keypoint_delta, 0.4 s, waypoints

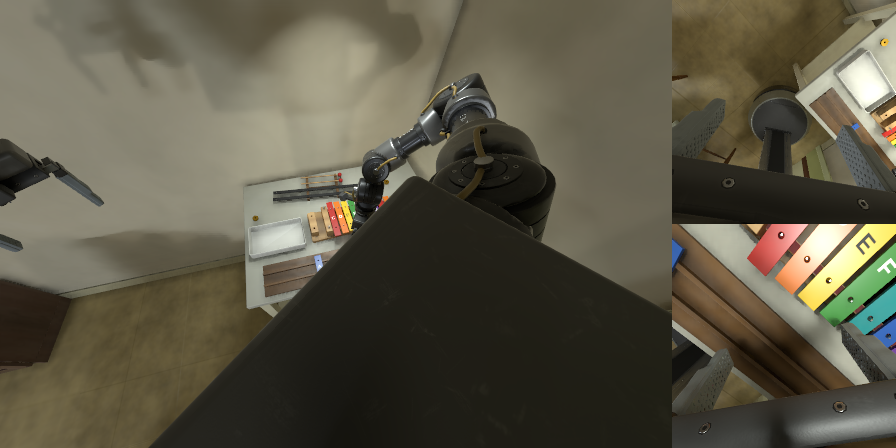R 84 714 427, -8 100 -6, 34 8 94, 107. L -473 313 209, 0 100 0, 66 0 75, 110. Base. Head -49 57. Camera 816, 0 84 54, 100 0 0

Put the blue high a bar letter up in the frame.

R385501417568509502458492517 L499500500 E501500
